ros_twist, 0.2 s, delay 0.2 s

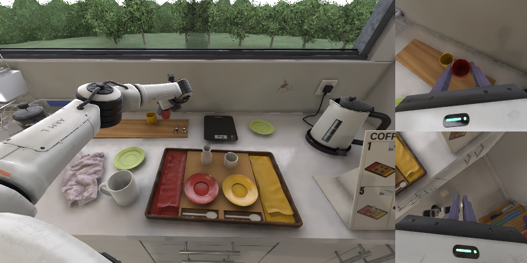R 326 -302 148, 14 -5 -99, -31 -95 0, 10. L 702 497 101, 31 65 -70, 90 -43 1, 56. Base. Head 26 39. Camera 147 37 525, 70 34 -63, 44 -90 0

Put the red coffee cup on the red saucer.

right_twist: {linear: {x: 0.000, y: 0.000, z: 0.000}, angular: {x: 0.00, y: 0.00, z: 0.00}}
right_gripper: {position: 0.010}
left_twist: {linear: {x: -0.078, y: -0.098, z: 0.092}, angular: {x: -0.01, y: 0.02, z: -0.12}}
left_gripper: {position: 0.051}
cmd_vel: {linear: {x: 0.000, y: 0.000}, angular: {z: 0.00}}
head: {pan: 0.00, tilt: 0.00}
